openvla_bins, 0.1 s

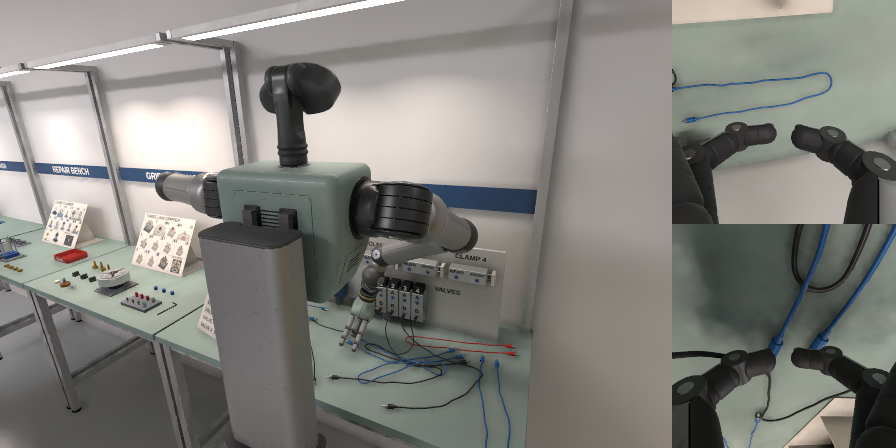R 74 387 1295, -21 91 34, -38 25 -89, 11, tips 0 -16 129, 23 103 129, 0 13 130, -23 101 131. L -313 156 1500, 10 93 35, -66 -19 72, 11, tips 0 15 129, 23 -101 130, 0 -14 131, -23 -101 130. Base. Camera 793, -5 -95 -31

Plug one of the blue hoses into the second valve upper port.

128 132 130 128 128 128 23 128 128 128 128 128 128 128 128 128 128 128 128 128 128 128 128 128 128 23 128 128 128 128 128 128 128 128 128 128 128 128 128 128 128
